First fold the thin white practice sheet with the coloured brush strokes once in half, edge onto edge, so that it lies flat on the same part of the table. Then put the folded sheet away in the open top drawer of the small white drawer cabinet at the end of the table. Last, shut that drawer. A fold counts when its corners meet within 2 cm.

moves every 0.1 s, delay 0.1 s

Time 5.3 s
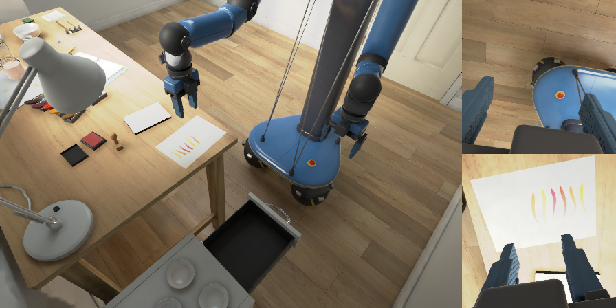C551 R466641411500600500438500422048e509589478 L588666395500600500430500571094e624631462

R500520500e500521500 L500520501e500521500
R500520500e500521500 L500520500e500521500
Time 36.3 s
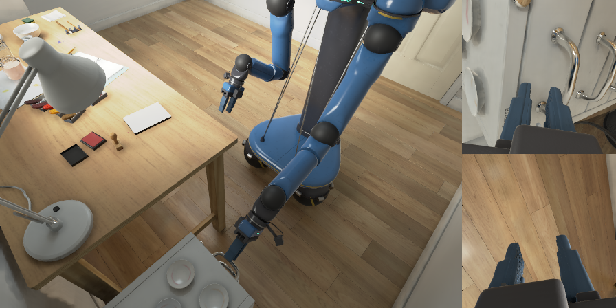C551 R492707488464587466429450449038e564695556 L503708324444561444543579544033e586673418

L519473519505500494500
L513480513505500496500
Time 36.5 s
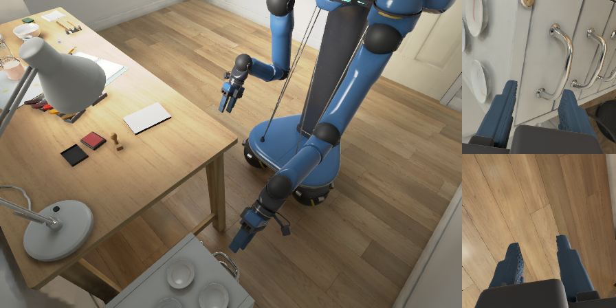C551 R492707488464587466429450449038e564695556 L507701328447566446547575547047e588676420

L506489507503500498500
hold
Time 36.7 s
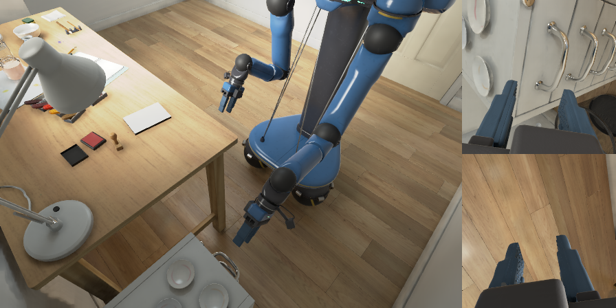C551 R492707488464587466429450449038e564695556 L509698330448568448548573548047e588677420

hold
hold
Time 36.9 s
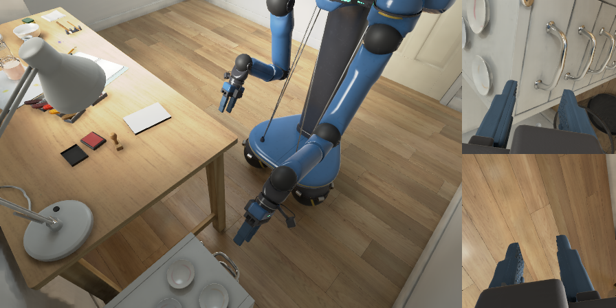C551 R492707488464587466429450449038e564695556 L509699330449568448548573549047e588676420

hold
hold
